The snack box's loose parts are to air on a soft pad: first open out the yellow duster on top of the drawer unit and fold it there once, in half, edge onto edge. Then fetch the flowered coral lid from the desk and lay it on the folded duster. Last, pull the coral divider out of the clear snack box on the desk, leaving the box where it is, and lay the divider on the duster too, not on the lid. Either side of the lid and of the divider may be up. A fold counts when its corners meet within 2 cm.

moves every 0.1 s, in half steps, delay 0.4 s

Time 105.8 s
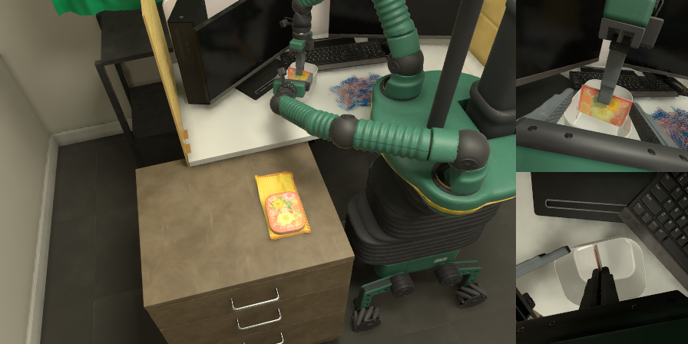C550 R516779602496599489543512589003e570661575 L513775596524529593597501475099e542732473

R497500492511500495500
R496500491513500494500
R496500491513500494500
R495500489513500494500
R495502489511500495500
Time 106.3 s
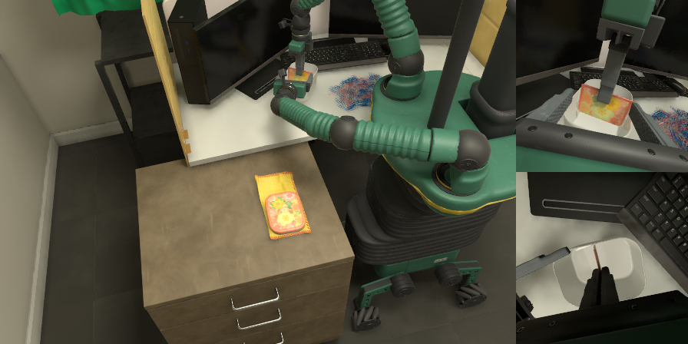C550 R516778601499600496544504590003e568660572 L513775595523528593597500476098e542732472

R495502489508500497500
hold
hold
hold
R503498501496498501500
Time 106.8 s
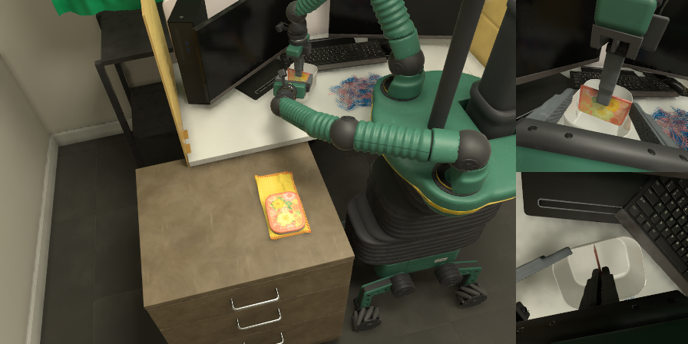C550 R515779600504600507544492589003e565660567 L513775595523528593597500476098e542732472

R504494502491494504500
R504492502489494505500
R506490501491492504500
R504486499
R504482499498496501500
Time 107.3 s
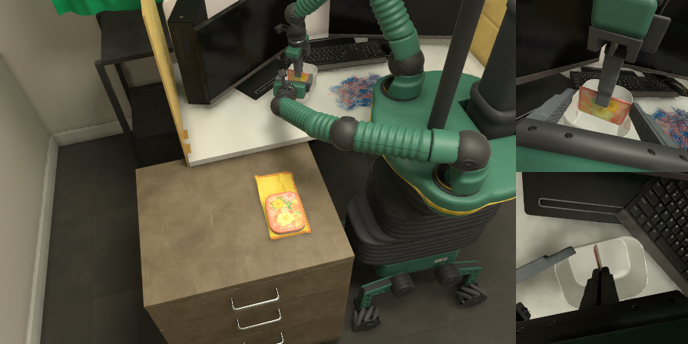C550 R515779599503600506543493590003e566660568 L513775595523528593597500476098e542732472

R503478498498496501500
R503478498
R502482499
R499488498
R499488498
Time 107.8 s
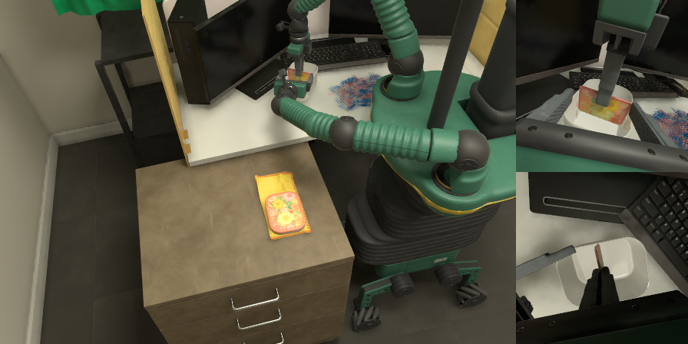C550 R515778600501600500541500591003e568659569 L513775596523528593597500476098e542732472

R500488500
hold
hold
hold
hold
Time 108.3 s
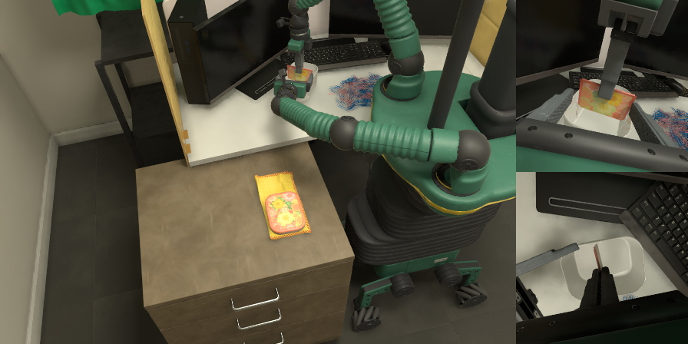C550 R515774600500600500539500592003e569658568 L513775596524528593597500475098e542732473

R500498500
hold
R498498501
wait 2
R499492498
R499486498
R502482499
R502482499
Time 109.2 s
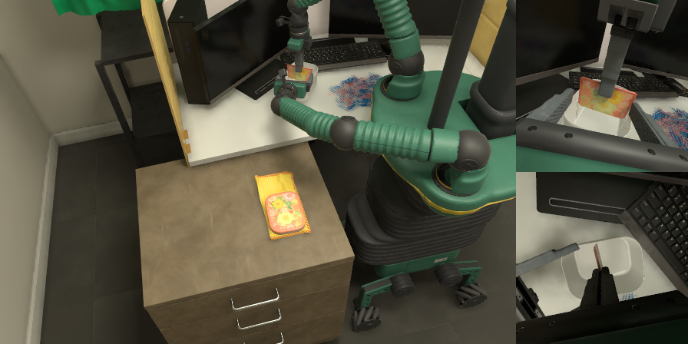C550 R515773600501600500539500592003e569659568 L513775596524528593597500475098e542732473

R502480499
R501474502
R501470502
R503468501
R503468501
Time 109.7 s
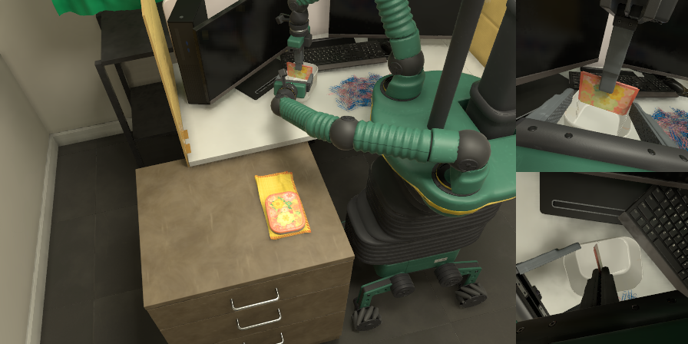C550 R515770600500600500539500592003e571657567 L513775596524528593597500475098e542732473

R504470499
R503480498
R502492499
hold
hold
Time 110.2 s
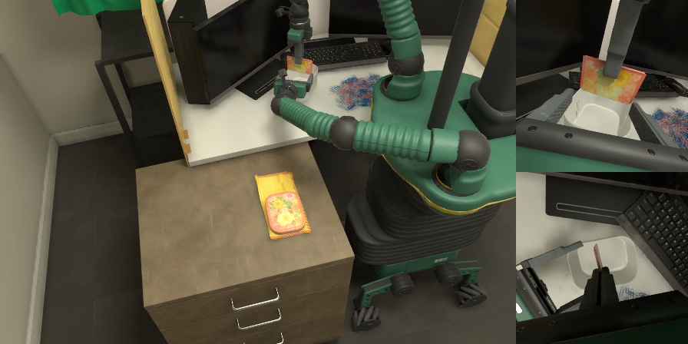C550 R515762600500600500539500592003e574655564 L513775596524528593597500475098e542732473

L502494496
L502478492
L497464475
L492458457
L490460446
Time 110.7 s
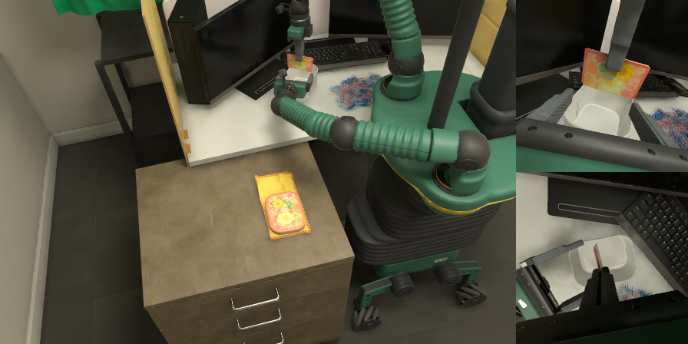C550 R515761600500600500539500592003e574655564 L513775595524529593597500475099e542732472

R503496493 L488468440500500500500
R495496472496498501500 L482478432495492496500
R486496444488494501500 L476482419490484492500
R482496422482490503500 L472482400485478489500
R482496408480488502500 L469482385482476488500
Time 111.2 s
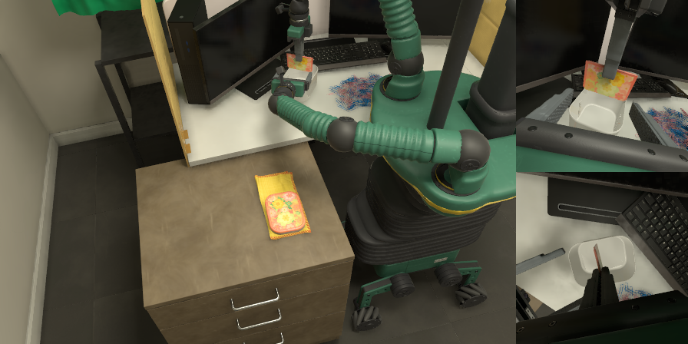C550 R515761600500600500539500592003e574655563 L511766585523530593597500476099e539723461

R482498403480490502500 L466484380479474488500
R479500403480492502500 L462484383479474488500
R478504406481492504500 L461482384481474486500
R477506407481490504500 L461482384481474486500
R478510406480490502500 L466480380481474486500
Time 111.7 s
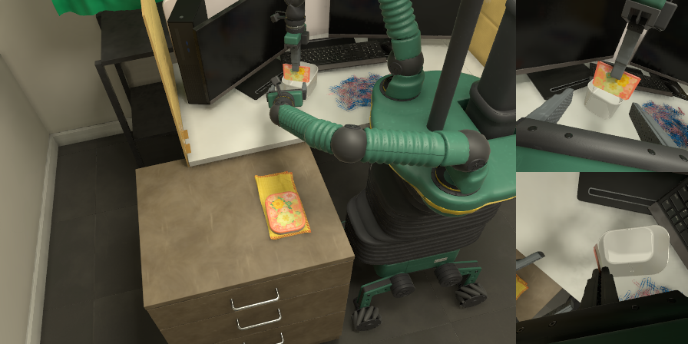C550 R510761580500599485532514594003e573655561 L502762558507541591599489498099e541706437

R479514407478490503500 L473480377480476489500
R479516410473486504500e469518526 L487480375480476489500
R480516414472486505500e465524537 L499482376481474486500
R480518419469486504500e460530537 L512484384480472485500
R479520420469486504500e456536535 L522488392477470484500
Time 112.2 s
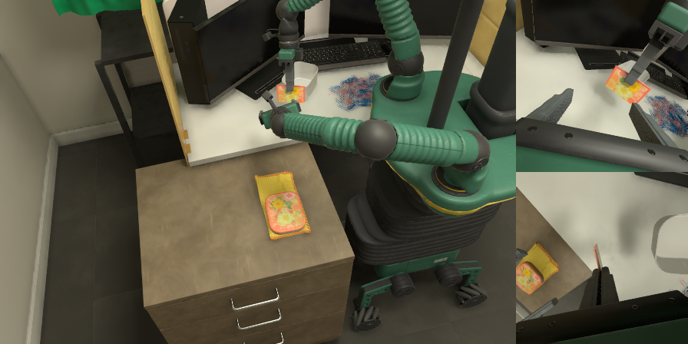C550 R504764554501595468523531592003e568657562 L493758526491556582595479525099e553687423

R478524416472486505500 L532490395475468485500
R478526413475486505500 L539492395475468485500
R476524412475488505500 L549492388477468484500
R475524411475488503500 L554492382477468484500
R473526409476488504500 L558492384477470484500
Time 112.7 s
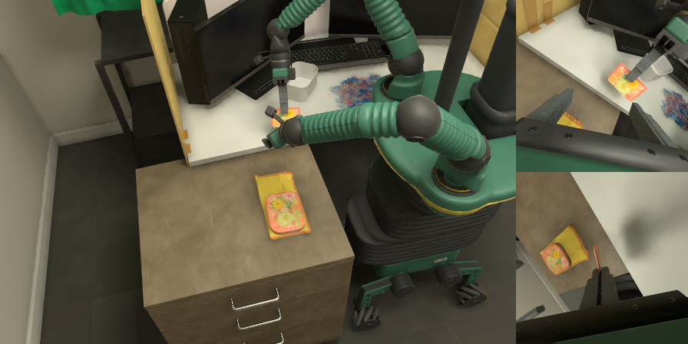C550 R498770532505583444510555583003e557665570 L496755495478573565580476554099e573667421

R476528409475488505500 L558492387477470484500
R481526420473488504500 L556492388477470484500
R487524431473488504500 L556492388477468484500
R489532439476490504500 L562492386476468483500
R492546442483494504500 L568490384476470483500
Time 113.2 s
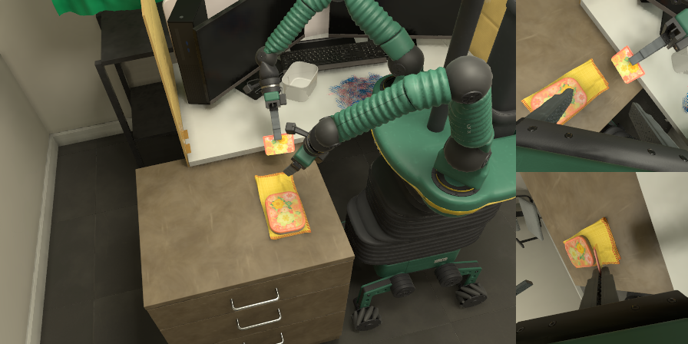C550 R492778508511568428499573568003e542681574 L510754465473587541557480580099e595653433

R496560452488496504500 L567488386477470484500
R500566466490496502500 L563490391480470485500
R500556478 L549492413484476487500
R499540488497498502500 L533494438486484490500
R501518494 L518494466491492494500
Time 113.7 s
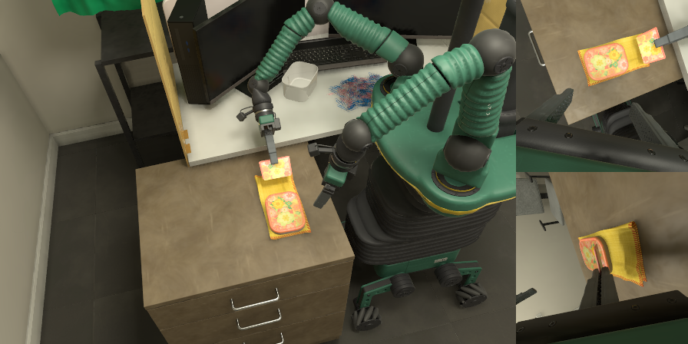C550 R489789491517554417491584553003e530700575 L526753435477596514528492596099e608649445

R503504498498500501500
hold
hold
hold
hold
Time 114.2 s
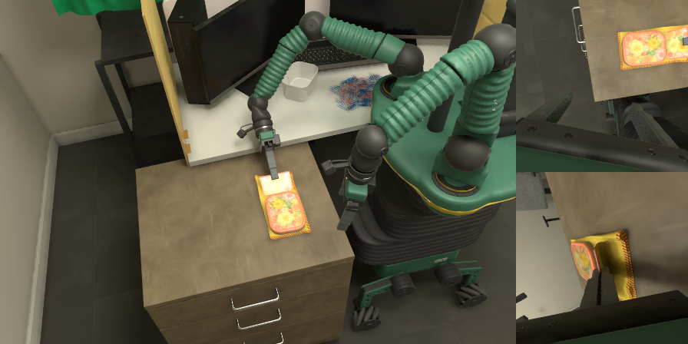C550 R489798488518550415490586549003e526710574 L534752421483598503515500599099e610649447

hold
L501498502
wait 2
L502498499
hold
R502496499500500500515
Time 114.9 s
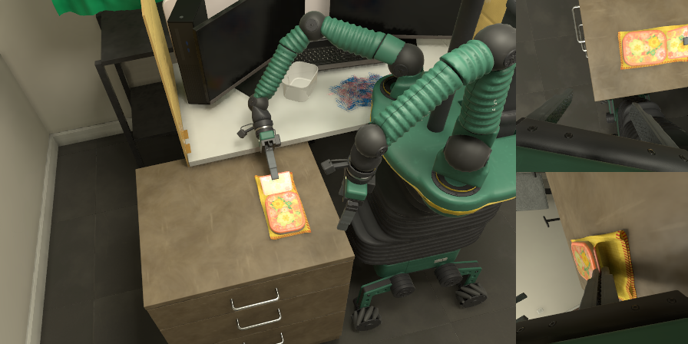C550 R489798488518550415490587549003e526711575 L534752421483599502515500599099e610649447

R502494499500500500510
R502492499500500500518
R500492500
R497492507
R496492519
R495492528
R496492529
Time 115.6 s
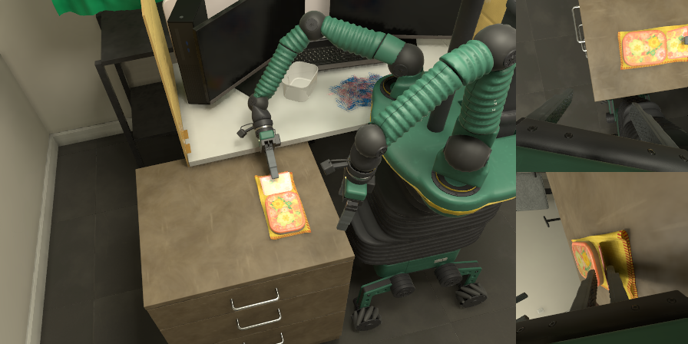C550 R489797488518550415490587549025e527710574 L534752421483599503515500599099e610649447

R496472529
R495436528
R498420521506500501500
R499432513517500503500
R501450504525500505500
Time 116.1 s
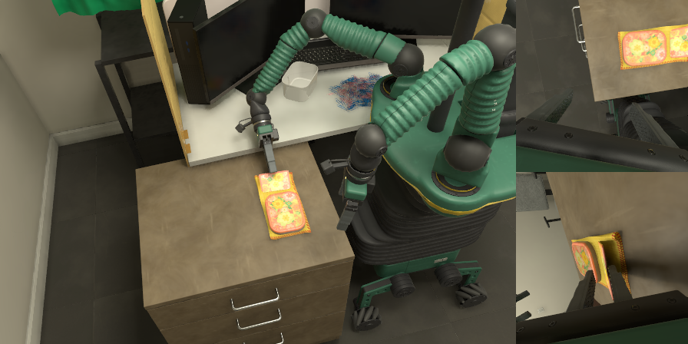C550 R487795495518550415490587549025e528708577 L534752421483599503515500599099e610649447

R501464502529500507500
R501466502532498507500
R503462501533498506500
R503460501535500505500
R504458502535500505500
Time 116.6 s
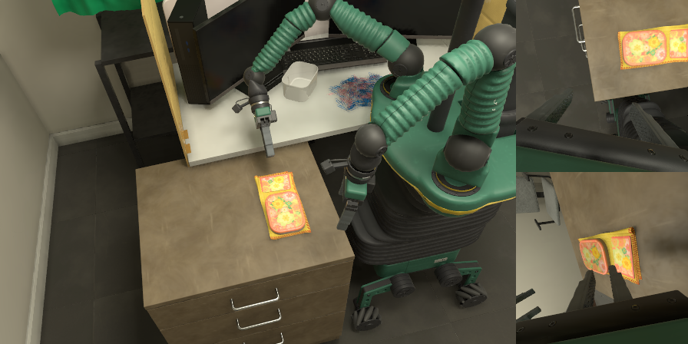C550 R486779498515564424487577563025e535689572 L534752421483599502515500599099e610649447

R502458503535498508500
R503458501535498508500
R503466501526500506500
R502482499514500503500
hold
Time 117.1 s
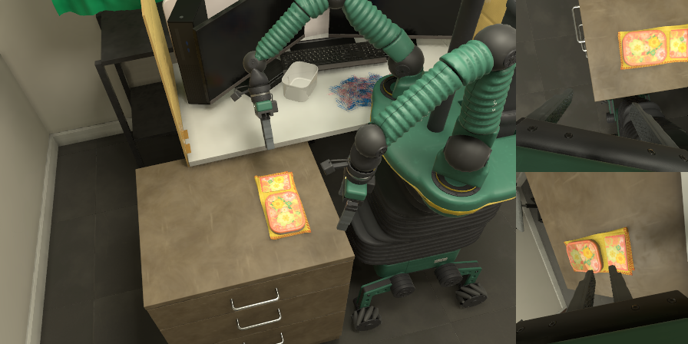C550 R486769499511585448483553583025e543672557 L534752421483599502515500599099e610649447

R501498502
hold
hold
hold
hold
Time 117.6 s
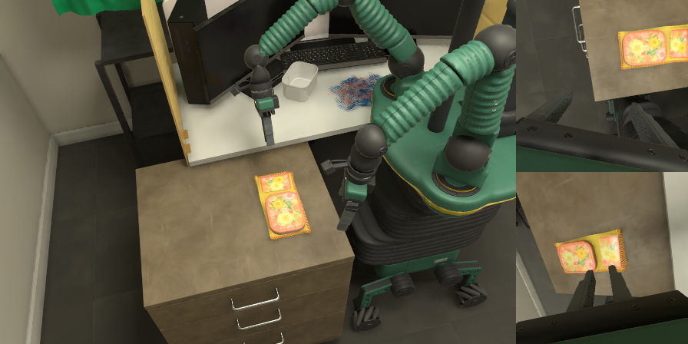C550 R486765499509591459482542589025e546668551 L534752421483599503515500599099e610649447

R503496501
hold
hold
R503498501
hold
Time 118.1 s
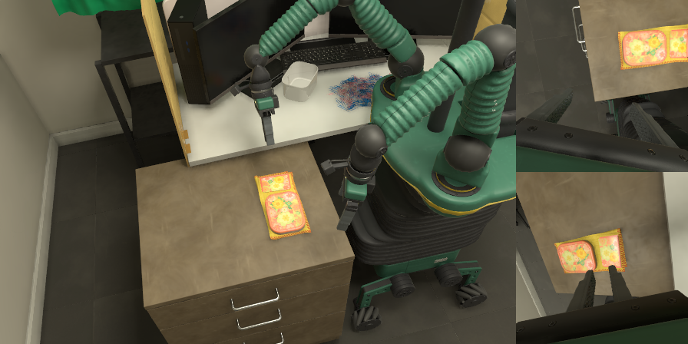C550 R486765499509591459481542589025e546668551 L534752421483599503515500599099e610649447

hold
hold
hold
hold
hold
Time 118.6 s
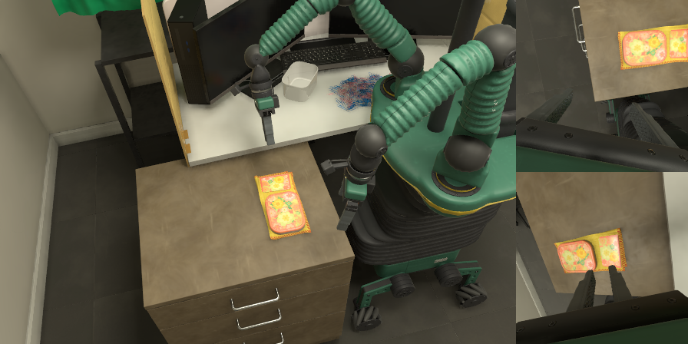C550 R487765499509591459481542589025e546667551 L534752421483599503515500599099e610649447

done
